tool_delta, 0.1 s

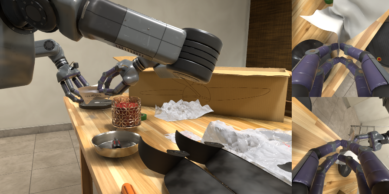R -179 158 1034, -79 57 23, -45 -79 41, 0, tips 22 -6 177, 22 7 178, -22 1 172, -22 -11 180. L -311 218 1149, 51 84 -17, -53 16 -83, 0, tips 22 5 177, 22 -12 177, -22 -8 177, -22 5 177. Camera 296, 0 18 98, 100 0 0

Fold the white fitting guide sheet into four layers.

R499496495500500490501t500519490i500470484m500482491r500534481 L501503493499502487500t500480489i500528486m500526486r500472484
